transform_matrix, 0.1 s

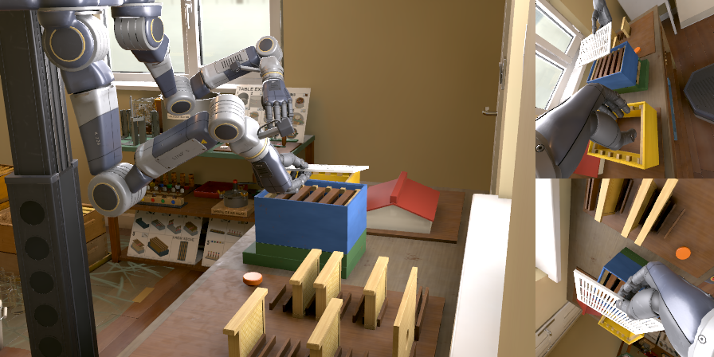R 508 -138 252, 53 83 -15, 10 -24 -97, 0, tips 16 39 124, 21 54 126, 5 53 125, -12 51 121, -27 49 108. L 405 312 242, 0 -1 -100, -22 98 -1, 29, tips 15 -25 124, 21 -69 126, 4 -69 126, -12 -69 121, -28 -71 109. Base. Camera 550 -1387 605, -9 95 -28, 100 9 -2
right matrix: 0.841 0.102 0.531 0.508 -0.498 -0.235 0.835 -0.138 0.210 -0.967 -0.147 0.252; gripper: 0.000; thumb: 0.016 0.039 0.124; index: 0.021 0.054 0.126; middle: 0.005 0.053 0.125; ring: -0.012 0.051 0.121; little: -0.027 0.049 0.108
left matrix: -0.975 -0.221 0.003 0.405 -0.221 0.975 -0.009 0.312 -0.001 -0.009 -1.000 0.242; gripper: 0.029; thumb: 0.015 -0.025 0.124; index: 0.021 -0.069 0.126; middle: 0.004 -0.069 0.126; ring: -0.012 -0.069 0.121; little: -0.028 -0.071 0.109
base: 0.000 0.000 0.000

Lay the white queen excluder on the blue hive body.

right matrix: 0.826 0.081 0.558 0.494 -0.536 -0.195 0.822 -0.123 0.175 -0.977 -0.118 0.239; thumb: 0.017 0.073 0.106; index: 0.019 0.030 0.114; middle: 0.005 0.049 0.123; ring: -0.012 0.049 0.120; little: -0.027 0.048 0.109
left matrix: -0.975 -0.221 0.004 0.405 -0.221 0.975 -0.009 0.312 -0.002 -0.010 -1.000 0.242; ring: -0.012 -0.069 0.122
